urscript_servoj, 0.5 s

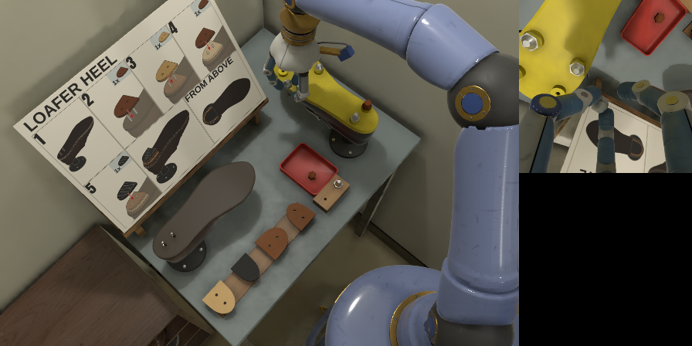R joints 50 40 45 79 -24 71 -99, 558 -185 196, 4 7 -100, -7 100 6, 23, tips 0 -14 147, 20 11 147, -18 11 149. Torso joints 514. Base. Camera 206 227 1008, 30 -26 -92, -74 -68 -5
servoj([0.8680, 0.7030, 0.7777, 1.3733, -0.4233, 1.2330, -1.7276])
rq_move(214)
set_thumb([0.000, -0.014, 0.147])
set_index([0.020, 0.011, 0.147])
set_middle([-0.018, 0.011, 0.149])
set_torso([0.514])
set_base([0.000, 0.000, 0.0000])

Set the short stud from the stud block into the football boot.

servoj([0.7796, 0.8504, 0.7317, 1.1035, -0.4696, 1.3353, -1.7829])
rq_move(241)
set_thumb([0.000, -0.011, 0.146])
set_middle([-0.015, 0.009, 0.147])
set_base([0.000, 0.000, 0.0002])
